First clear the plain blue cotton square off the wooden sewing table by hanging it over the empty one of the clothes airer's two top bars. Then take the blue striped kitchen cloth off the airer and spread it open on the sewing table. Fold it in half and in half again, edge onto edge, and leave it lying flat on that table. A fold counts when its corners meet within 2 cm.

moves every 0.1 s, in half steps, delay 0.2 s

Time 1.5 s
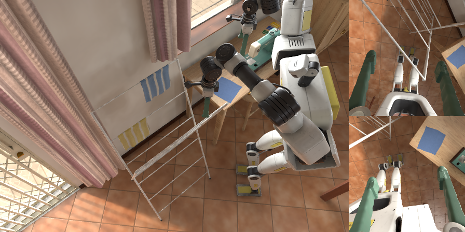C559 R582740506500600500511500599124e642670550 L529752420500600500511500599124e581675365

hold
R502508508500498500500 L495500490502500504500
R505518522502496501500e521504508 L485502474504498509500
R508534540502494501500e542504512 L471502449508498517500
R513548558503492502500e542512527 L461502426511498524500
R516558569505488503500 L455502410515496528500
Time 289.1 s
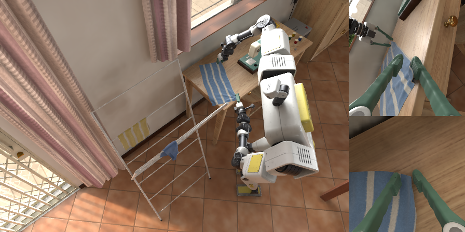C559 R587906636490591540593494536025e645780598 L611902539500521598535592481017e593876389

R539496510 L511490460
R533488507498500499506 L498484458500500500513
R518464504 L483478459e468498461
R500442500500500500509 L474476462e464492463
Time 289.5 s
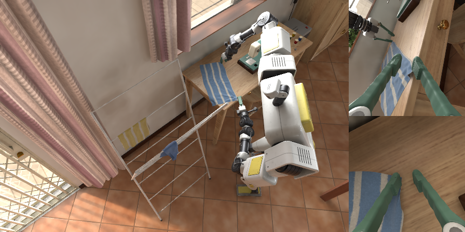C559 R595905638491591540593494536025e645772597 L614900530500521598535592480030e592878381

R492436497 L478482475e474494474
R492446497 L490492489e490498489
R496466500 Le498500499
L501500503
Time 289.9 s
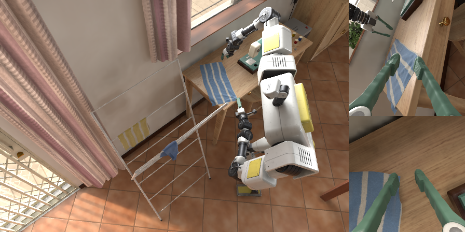C559 R595892638490591540593494536034e645760593 L610896524500521598535592480030e586877375

hold
hold
R496500500500498500503 L500500500500500493500
R471502494500486496503 L500500500501492458500
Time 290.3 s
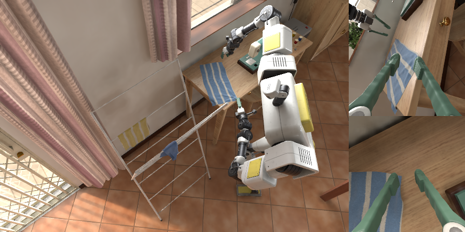C559 R594891638491591540593494536034e645759593 L610896525500521598535592480030e586877375

R443504485502474489503 L500500500501484420500
R427506480504470486500 L500500500498480405500
R424506483504468486500e482564517 L498500499497480406500
R450504490507448478500e493548512 L498500499500480406500
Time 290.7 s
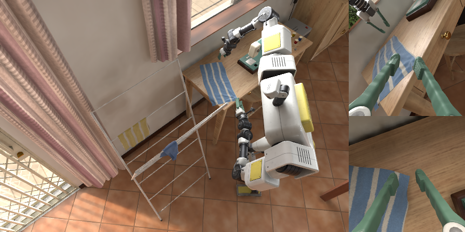C559 R584891635490591539586488550037e641765595 L610896525501521598576564486030e596881373

R483502497510422466500e486504500 L500502500501478401500
R498500499511408460500e474476493 L502500501500478398500
R498498499511406460500 L500498500500480398500
R498500499511406460500 L498500499499480400500e563508504
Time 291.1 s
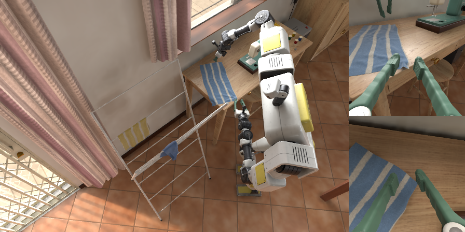C559 R578892634490591540544468584037e638769596 L610896525500521598600495501030e610886372

R500500500509406459500 L498502499500478403500
R501500498509406459500e458462483 L489500498502482428500
R500500500508406460500 L475500494503490462500
R500500500509404459500 L457498490503492476500
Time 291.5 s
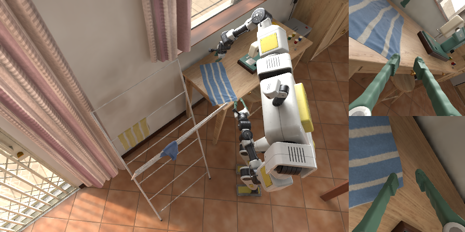C559 R577892634490591540468459586037e630761593 L609896524500520598574434514030e624887373

R500500500511404460500e454470479 L442498487504490474500
R500500500511406460500 L436498486505488470500
R500498500509406459500 L434498485504486467500e490500496
R500498500509406459500 L434498485506486468500
